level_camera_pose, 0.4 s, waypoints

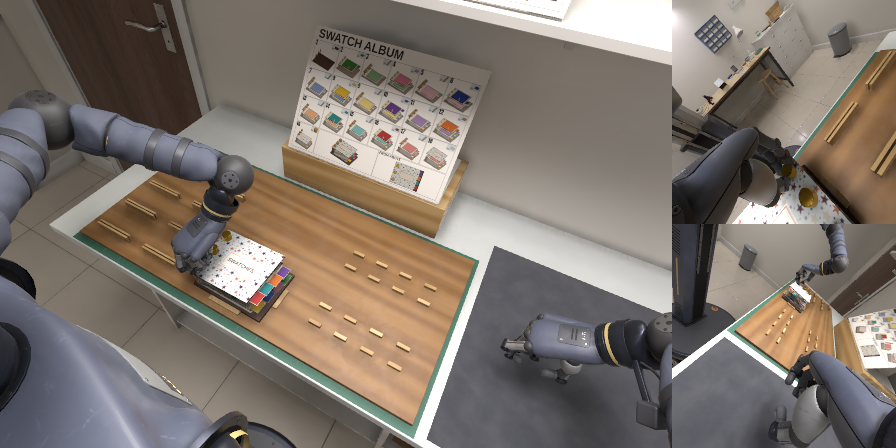R 349 633 233, 0 100 0, -88 0 48, 17, tips 17 24 107, 17 69 107, 6 43 74, -10 40 66, -21 39 60. L -263 663 456, -2 100 -2, 75 3 66, 3, tips 9 -39 122, 24 -59 125, 5 -55 123, -10 -43 55, -22 -42 51. Base. Camera 748, 3 76 65, 100 -3 0
R587658308500600500412500548017t500500500i500500500m500500500r500500500l500500500 L434666364498600498575503566003t500500500i500500500m500500500r500500500l500500500 B500500500

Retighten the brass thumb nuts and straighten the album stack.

Rt500499500i500501501m500500499r500500499l500500499 L434665364498600498575503566000t502485495i498511496m500505498
